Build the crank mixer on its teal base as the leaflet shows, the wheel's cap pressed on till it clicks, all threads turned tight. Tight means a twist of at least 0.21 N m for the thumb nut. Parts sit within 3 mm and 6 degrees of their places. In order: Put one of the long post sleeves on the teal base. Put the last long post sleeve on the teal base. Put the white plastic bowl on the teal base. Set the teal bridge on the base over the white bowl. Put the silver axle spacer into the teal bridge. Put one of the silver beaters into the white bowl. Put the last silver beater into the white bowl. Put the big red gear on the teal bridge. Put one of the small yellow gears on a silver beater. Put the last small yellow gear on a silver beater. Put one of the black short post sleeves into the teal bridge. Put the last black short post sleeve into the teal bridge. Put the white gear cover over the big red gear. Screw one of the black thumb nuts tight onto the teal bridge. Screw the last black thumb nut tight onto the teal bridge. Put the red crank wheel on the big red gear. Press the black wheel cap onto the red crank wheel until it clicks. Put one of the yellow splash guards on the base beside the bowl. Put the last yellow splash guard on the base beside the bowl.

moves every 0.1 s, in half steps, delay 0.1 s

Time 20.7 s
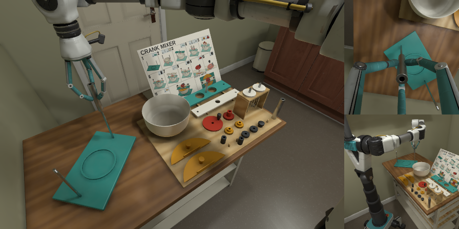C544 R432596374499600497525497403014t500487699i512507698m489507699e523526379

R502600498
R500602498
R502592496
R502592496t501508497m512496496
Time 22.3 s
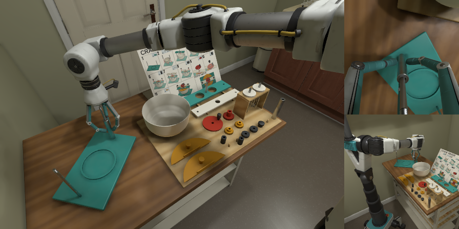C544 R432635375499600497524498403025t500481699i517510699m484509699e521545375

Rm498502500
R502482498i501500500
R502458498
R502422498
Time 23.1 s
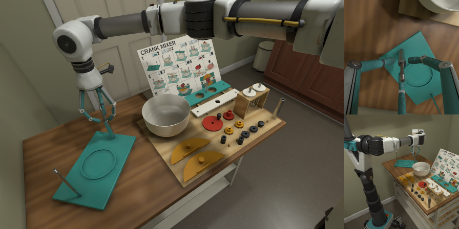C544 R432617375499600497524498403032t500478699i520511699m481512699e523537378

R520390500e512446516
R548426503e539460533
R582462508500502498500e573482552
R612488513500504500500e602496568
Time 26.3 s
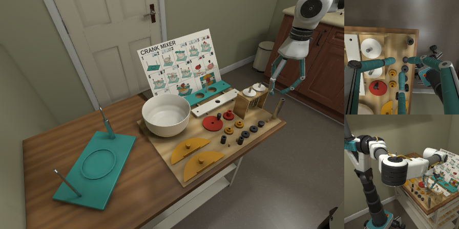C544 R603612395499600500508500400032t500477699i520511699m481512699e672518342

R564548506
R532546503
hold
R500512500
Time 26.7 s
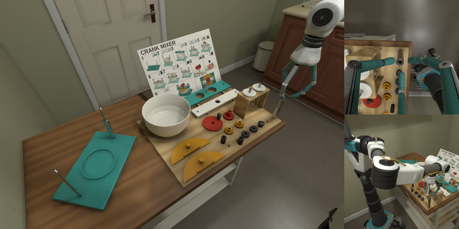C544 R612619396499600499508499400032t500477699i520511699m481512699e674519338

hold
hold
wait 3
R496496500
R492496502
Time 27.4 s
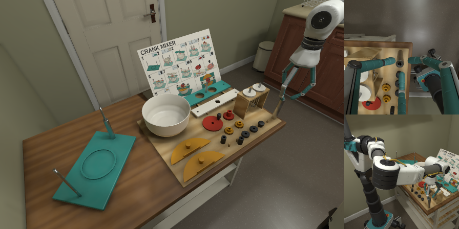C544 R612620396500600500508500400032t500477699i520511699m481512699e674519338

hold
R494498500
hold
hold
R496516498
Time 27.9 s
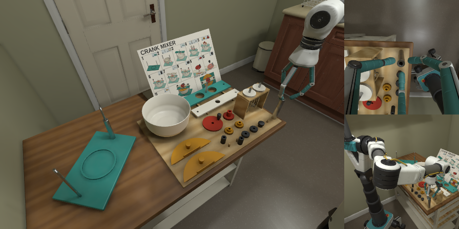C544 R611620396500600500508500400032t500477699i520511699m481512699e674519339

R494536498
R494560498e494526520
R494572498502502500500e493532522
R496570498
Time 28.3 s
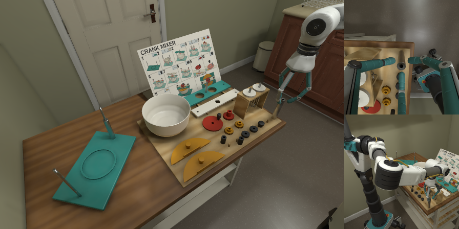C544 R611628396500600500508500400032t500477699i520511699m481512699e673522341

R496558498t500502500i498499500m501499500
R496536498t500508500i493496500m506496500
R498518498t500501500i498499500m501499500
R498506498t500505498i493496498m507496498
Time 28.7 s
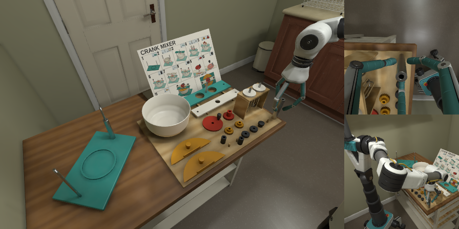C544 R611636396500600500507500400022t500483699i515508699m484509699e672524344

R498500498t500503500i498499500m502499500
Rt500503501i497498501
Rt500502501i498499501m501499501
Rt500497500i502501500m503498500
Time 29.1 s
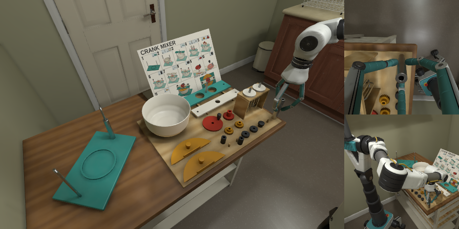C544 R611637396500600501507501400018t500484700i513507700m486508699e672524344

Rt500503499i496498498m503498499
Rt500507498i492496497m506496498
Rt500506498i493496498m504498498
Rt500505499m505497498
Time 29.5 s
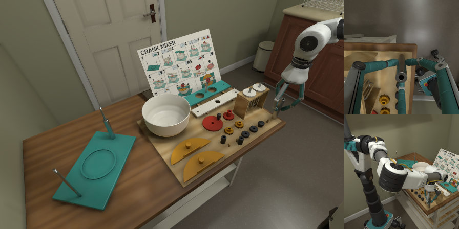C544 R611637396500600501507501400015t500486699i512508699m488507699e672524344

Rt500505499i493494498m507496498
Rt500507498i492494497m508495497
Ri491494497
hold
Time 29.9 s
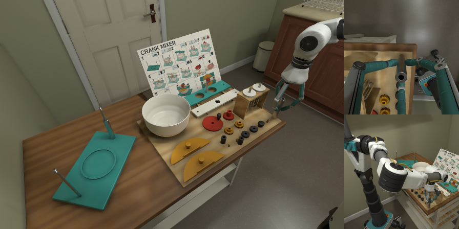C544 R611637396500600501507501400015t500486699i512507699m489507699e672524344

hold
R498472498t500508497i491493496m509495496
R496444498e508490484
R492410494500498500500i490492496e508480480
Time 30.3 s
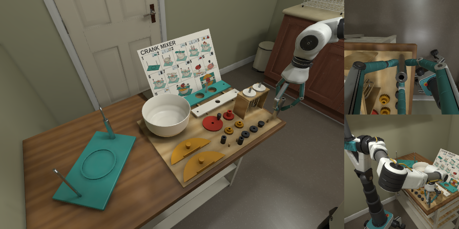C544 R610634396500600500507500400014t500486699i511507699m489507698e672523343

R480394488e508474482
R451402477500496500500t500509497i489492495m509494496e498478502
R421426464500496500500t500510497i488492495m510493496e487486528
R395452453498494500500e475500555
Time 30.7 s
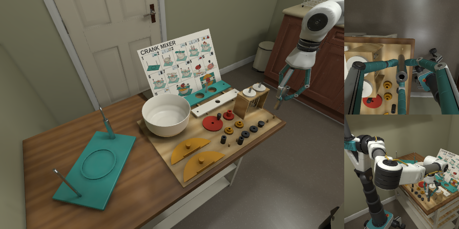C544 R606619394499600501508501400014t500486699i511507699m489507698e673519340

R381464447498492500500e462508575
R375472443500492500500i488491495m510494496e450510589
R373476441500492500500e440512597
R371476441500492500500e427516606
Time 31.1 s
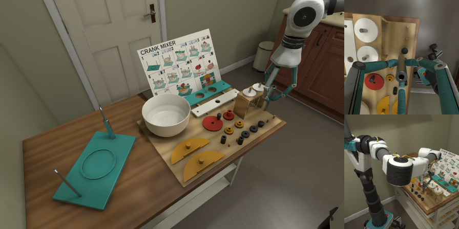C544 R584613385500600501513501401014t500486699i511507699m489507698e666520355

R371476441498490500500
R371474441498490500500
R371474441498492500500
R373476439500492500500
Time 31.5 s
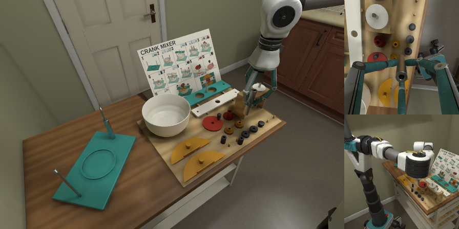C544 R566610377500600500518500402014t500486699i511507699m489507698e655522369

R373476439500492500500
R373476439500492502500
R373474439500492502500
R373474439500492502500
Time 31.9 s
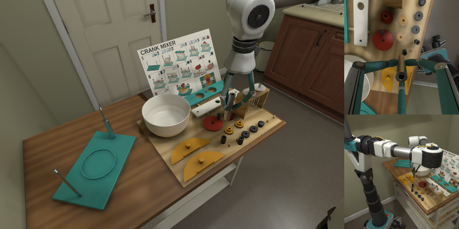C544 R542606367500600500523500403014t500486699i511507699m489507698e626526391

R375474439500492500500e339506556
R375474439500492500500e337500540
R375474439500492500500e341494528
R375476439500492502500
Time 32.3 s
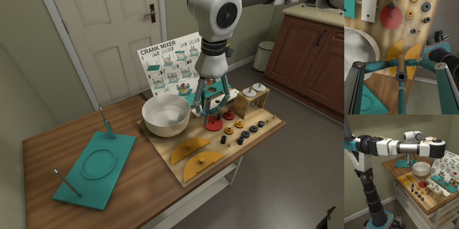C544 R523602359500600500527500404014t500486699i511507699m489507698e604527399

R375474439500492502500
R377474439500492502500
R377474439500490502500
R375474439500490502500
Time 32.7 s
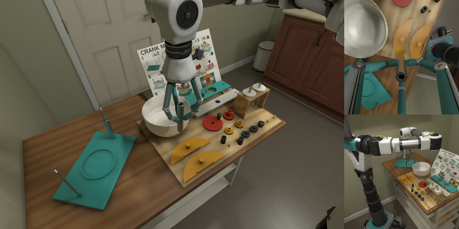C544 R502599350500600500531500405014t500486699i511507699m489507698e576526401

R375476439500492502500e369490467
R375474439500492502500e373486459
R377474439500492502500
R377474439500492502500
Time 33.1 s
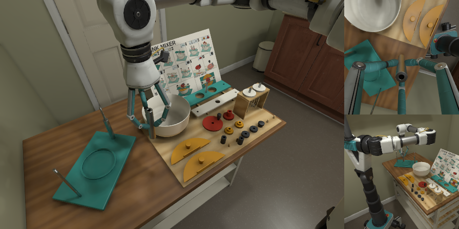C544 R477594339500600500537500407014t500486699i511507699m489507698e547524394

R377476441500492502500
R377476441500492502500
R377474439500492502500
R377474439500492502500i488490495
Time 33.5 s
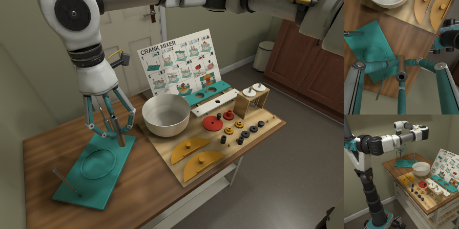C544 R459591331500600500540500408014t500486699i511507699m489507698e532523386

R375474439500492502500
R375474439502492502500
R377474441502492502500
R383476443502492504500
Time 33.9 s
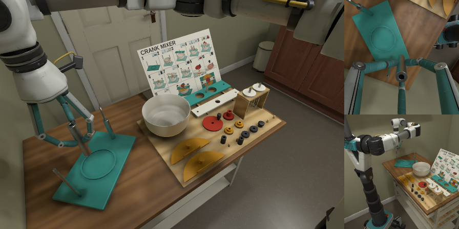C544 R438587322501600500545499410014t500486699i511507699m489507698e514521371

R393480447500492504500
R421494460500494504500
R449508473
R476514489m509493497
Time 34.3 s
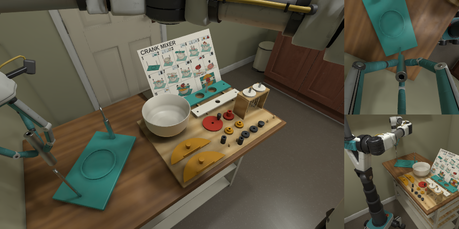C544 R420585314500600500548500412014t500486699i511507699m489507698e501519354

hold
hold
hold
hold
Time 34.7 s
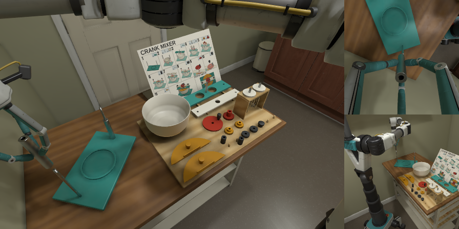C544 R418587314500600500548500413014t500486699i511507699m489506699e500520352

R502496496
hold
R504496494
R506496492
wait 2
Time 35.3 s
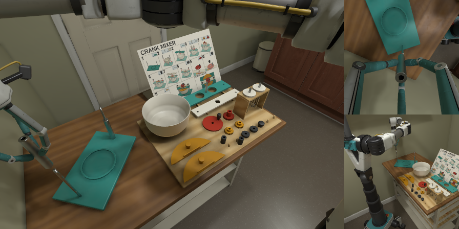C544 R419587313499600500549500413014t500486699i511507699m489506699e500520352

hold
R504498498
R504502498502500498500
R504506496
R504510496502500496500
R502512496
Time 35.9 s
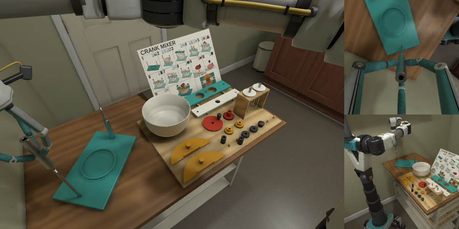C544 R419587313500600500548500413014t500486699i511507699m489506699e500520352

R502512498
R502514498
R502514496
R502514496
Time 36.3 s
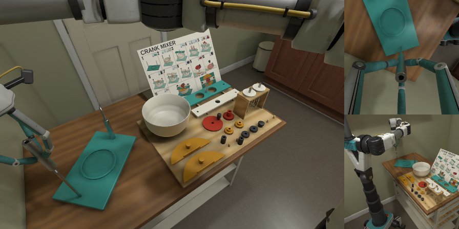C544 R419590313501600501548500413014t500486699i511507699m489506699e499521351

R502512496
Rt499510497i489490495m510494496
hold
hold
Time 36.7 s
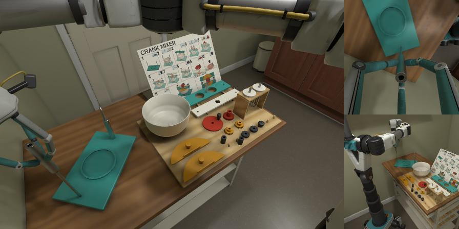C544 R419592313501600501548500413014t500486699i511507699m489506699e499522351

R502500498
R502520498
R502542498
R502568498
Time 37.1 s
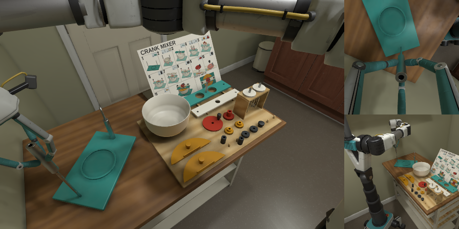C544 R419593313501600501548500413014t500486699i511507699m489506698e499523351

R502582496
R502592496
R502592496
R502594498
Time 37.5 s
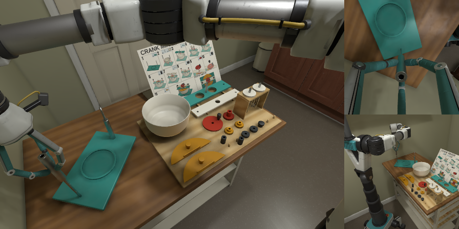C544 R419606313501600501548500413014t500486699i511507699m489506698e499529351

R502594498
R502594498
R502592498
R502582498
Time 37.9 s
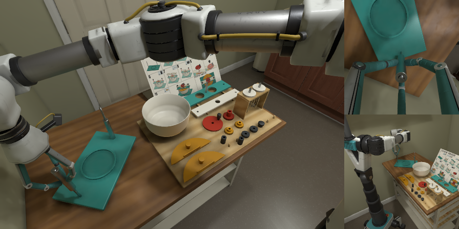C544 R419624313502600501548500413014t500486699i511507699m489506698e499540349

R502566498t499508498i492493496m508495497
R502542498t500503499i497497499m503498499
R502522498t500499500i501500500m499500500
Rt500499500i501501500m499501500
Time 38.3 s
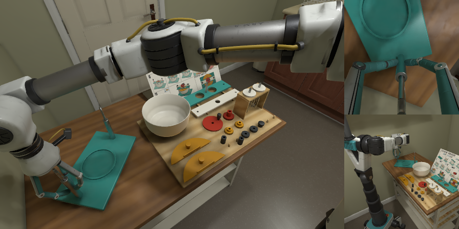C544 R419634313502600501548500413015t500485699i511507699m489507699e499544347

Rt500498500i502501500m498501500
R502498498t500498500i502501500m498501500
Rt500494500i506503500m495503500
Rt500495500i506503500m495503500
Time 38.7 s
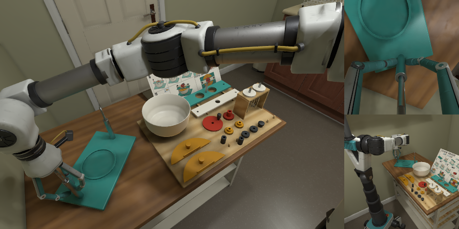C544 R419635313501600501548500413020t500482699i514508699m486508699e499545347

Rm495503500
R502492498
R502472498
R502442498
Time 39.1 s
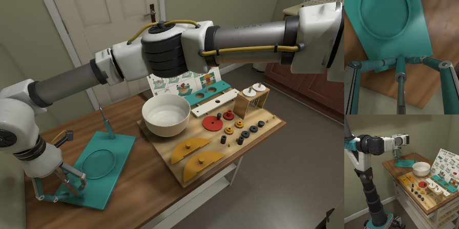C544 R420635313501600501548500413032t500478699i519511699m481511699e499544347

R502406496
R502380496
R500362494
R502358498
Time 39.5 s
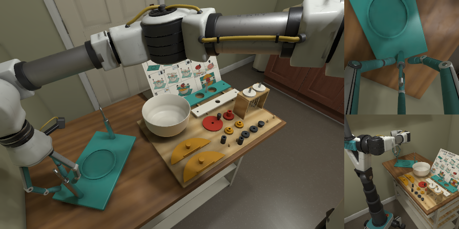C544 R419620313501600501548500412032t500478699i519511699m480511699e499538350

R510370506
R520388518t500496500i504502500m497502500
R543428541t500490500i508505500m492505500
R564466564t500486500i513507500m488507500
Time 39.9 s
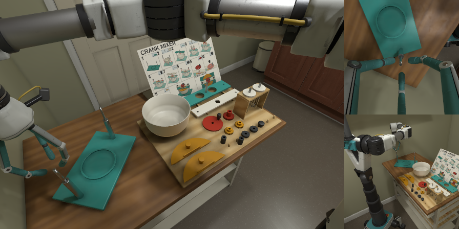C544 R421599315501600501548500413036t500475699i521512699m479512699e500527353

R580498586t500484500i515508500m485508500
R590514598t500483500i515509500m485509500
R594522602t500483500i515509500m484509500
R594524602500500500500t500483500i515509500m484509500
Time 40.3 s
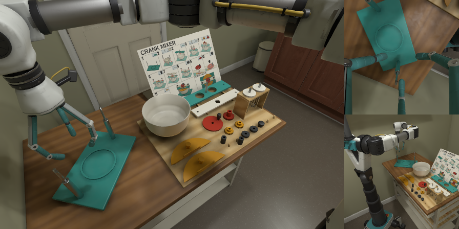C544 R434599329501600501548501413077t500455699i539522699m461522699e511525368

R594524600t500483500i516509500m484509500
R594524600t500483500i516509500m485509500
R596524600t500483500i516509500m485509500e606506573
R594524602t500483500i515509500m485509500
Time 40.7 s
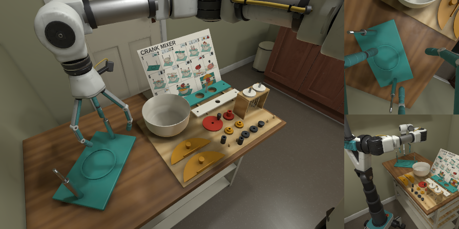C544 R452604349500600501548501413128t500429699i561535700m439535699e532528386

R594524602t500483500i515509500m485509500
R594524602t500483500i515509500m485509500
R596524600t500486500i513507500m487507500
R594522600500500500500
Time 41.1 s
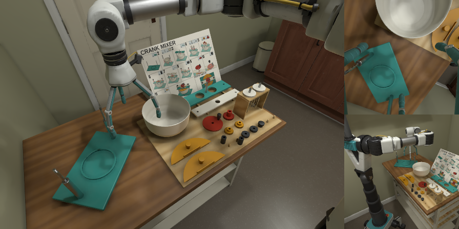C544 R468608366500600501549501413174t500407699i581547700m419547699e551529395

R594524600
R594526600t500499500
R588534594
R576544582500500500500
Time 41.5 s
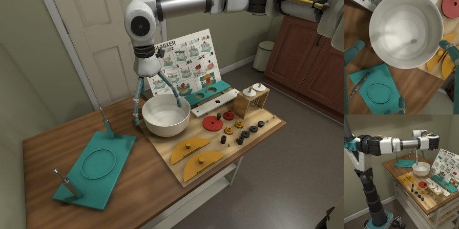C544 R484613383500600500548501413175t500403699i584548700m416548699e571530400

R553556555
R531558531e528514501
R512542510e508510500
R504520502e502502500
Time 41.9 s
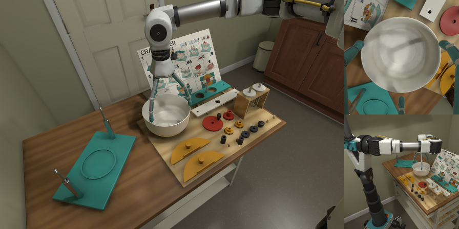C544 R491621390500600500549500413175t500403699i584548700m416548699e578532401

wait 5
R500498498
hold
R498498498
hold
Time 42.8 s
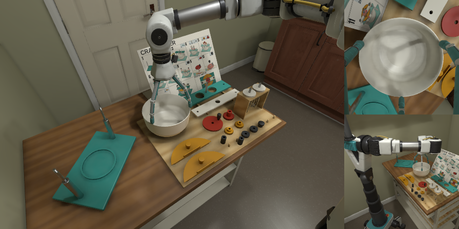C544 R491623391500600500549500413175t500403699i584548700m416548699e578533401

hold
hold
hold
Rt500496498i504502498m496502498
Rt500486493i512507493m488507493
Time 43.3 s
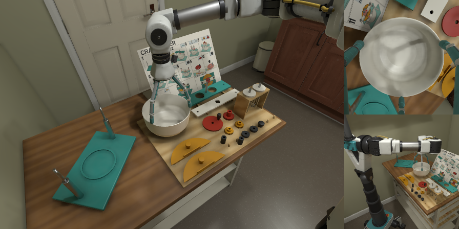C544 R491623391500600500549500413175t500403699i584548699m416548699e577533401

Rt500478487i519511486m481511486
Rt500478486i519512485m481512485
Rt500486490i513508489m487508489
hold
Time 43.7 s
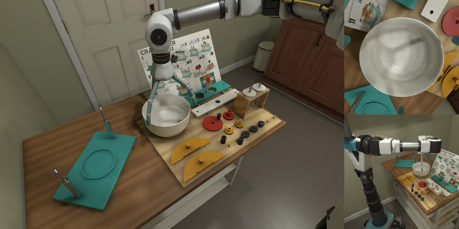C544 R491623391500600500549500413175t500377684i605561684m395561684e577533401

Rt500498499
hold
R502500498t500504501i498498501m503498501
R502510496t500506502i495497502m505497502
R502522496t500506502m505497502
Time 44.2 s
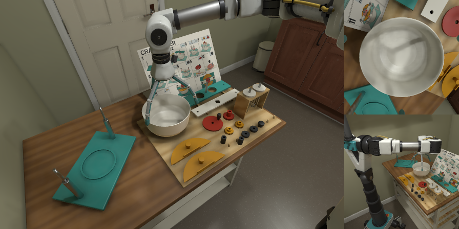C544 R491623391500600500549500413175t500379684i606561683m395561683e577533401

R502532496t500503502i495498503m503498503
R502534496t500504502i496498502m505497503
R502526496t500510505i489493506m513493507
R500514496t500504503i497498503m503498503
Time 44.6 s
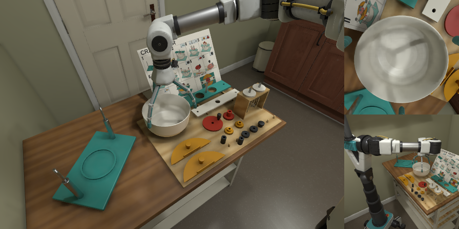C544 R491629391500600500549500413175t500385687i600558686m401557687e577534400

Rt500507506i495497507m504497506
Rt500507506i495498506m504498505
Rt500501501i498499501m502499501
Rt500510503i487492505m513492505
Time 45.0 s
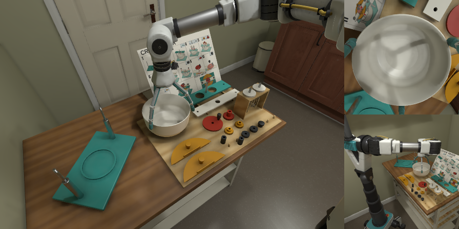C544 R491630391500600500549500413175t500393694i592553694m408553693e576535400

Rt500518506i478487507m522487508
Rt500523507i473484509m528484509
Ri476486508
hold
Rm525484509
hold
R502486496
R502464496
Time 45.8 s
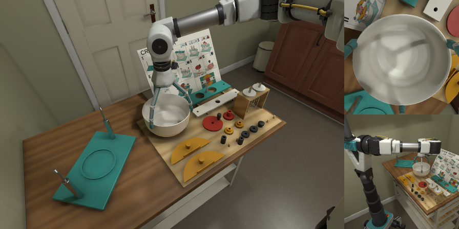C544 R491630390500600500549501413175t500396694i588552694m411553694e577535400

R496430492
R484396484
R469376473
R453374461
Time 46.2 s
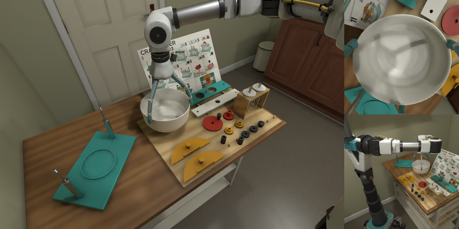C544 R489616389500600500548501413175t500397694i588552694m411553694e576531401

R439382451e440466493
R429390444i476485508m525483508e426462490
R425396440
R422400438
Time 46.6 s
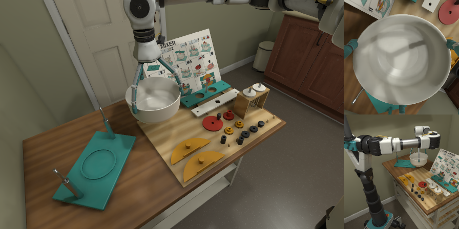C544 R477598381500600500548500413175t500397694i588552694m411553694e564525399

R422404436
R418408434
R412418430
R406430424
